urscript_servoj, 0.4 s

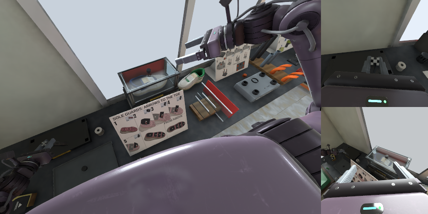R joints -5 73 41 130 -70 20 -89, 447 -244 1378, 56 63 -54, 72 -69 -7, 110. L joints 29 93 -90 105 33 -3 -100, 458 447 1043, 88 -12 -47, -13 -99 0, 20. Torso joints 929. Base. Camera 116 -26 1625, 49 -18 -85, -35 -94 0
servoj([-0.0931, 1.2801, 0.7102, 2.2609, -1.2163, 0.3405, -1.5547]) # right
rq_move(0) # right
servoj([0.5088, 1.6149, -1.5781, 1.8245, 0.5745, -0.0595, -1.7506]) # left
rq_move(210) # left
set_torso([0.929])
set_base([0.000, 0.000, 0.0000])

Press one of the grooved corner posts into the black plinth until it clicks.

servoj([-0.0931, 1.2776, 0.7127, 2.2615, -1.2194, 0.3407, -1.5551]) # right
servoj([0.5266, 1.6471, -1.5376, 1.7528, 0.4690, -0.0298, -1.6576]) # left
rq_move(255) # left
